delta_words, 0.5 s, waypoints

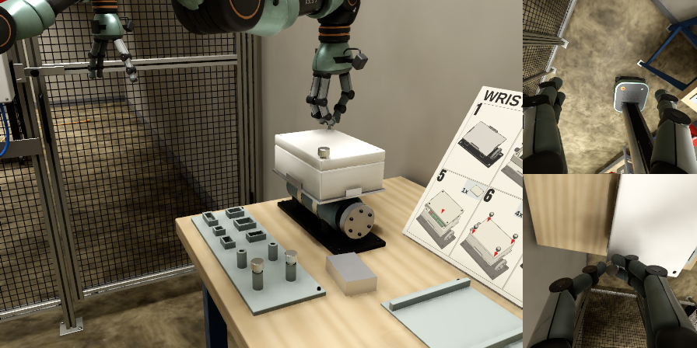R 141 199 881, 2 100 3, -81 3 -59, 8, tips 0 -13 145, 12 10 146, -12 15 146. L -381 142 1145, 0 100 0, 82 0 -57, 126, tips 0 75 145, 12 -74 147, -12 -74 147. Base. Camera 384, 0 34 94, 100 1 0

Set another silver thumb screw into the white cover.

R down 6 tipaway 0 close 8t500514494i500491497m500486494 L right 0 tipaway 0 B500500500
